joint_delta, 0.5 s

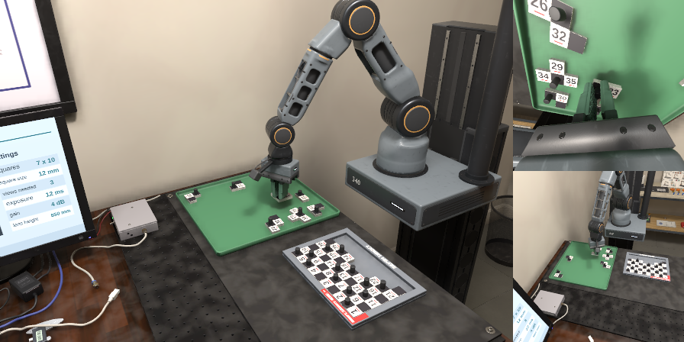R joints 17 27 124 1 28 -47, 414 -104 837, 1 0 -100, 49 -87 0, 11. Torso joints 475. Base. Camera 936 817 1441, -39 -80 -45, -89 46 -4

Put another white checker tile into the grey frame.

R403433535497532600489 B500500500
